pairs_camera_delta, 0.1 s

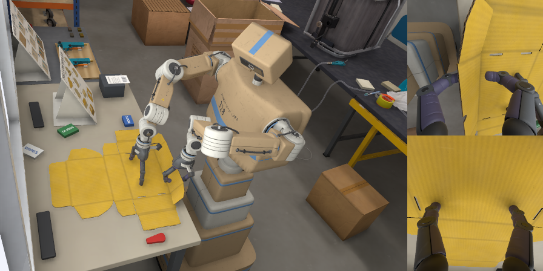R -288 147 1531, -30 76 58, 41 65 -64, 126, tips 0 -76 146, 0 75 146. L -124 195 1496, -39 75 53, -83 -4 -56, 33, tips 0 25 130, 0 -25 131. Base. Camera 1942, 21 -75 -62

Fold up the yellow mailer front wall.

R: position x=-2 y=+12 z=+12 rotation rx=-0.3 ry=+0.0 rz=-0.8 grip=-7 thumb thumb_x=+0 thumb_y=+17 thumb_z=+6 index index_x=+0 index_y=-21 index_z=+7 | L: position x=-8 y=-3 z=-12 rotation rx=+3.6 ry=-6.8 rz=-5.0 grip=+6 thumb thumb_x=+0 thumb_y=+3 thumb_z=+0 index index_x=+0 index_y=-3 index_z=+0 | base forward=+0 left=+0 turn_left=+0.0
